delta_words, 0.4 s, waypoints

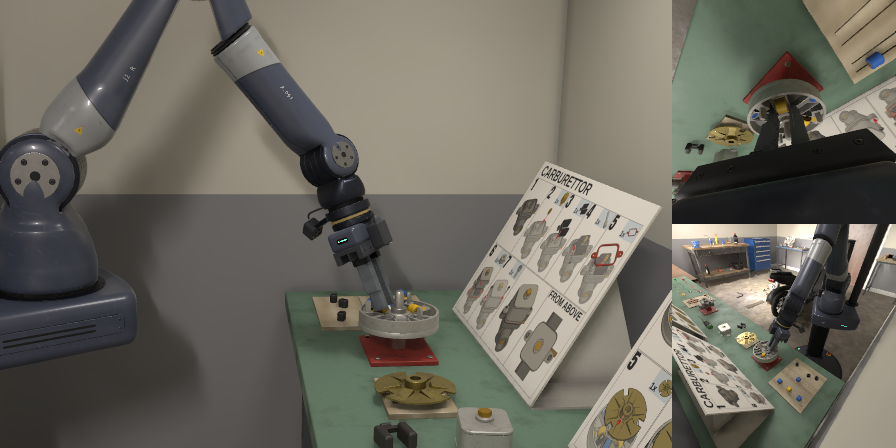R 77 377 1274, 38 91 -17, 40 0 92, 17. Camera 1276, 0 20 98, 100 -2 0

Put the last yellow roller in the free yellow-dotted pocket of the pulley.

R up 4 away 1 tipaway 0
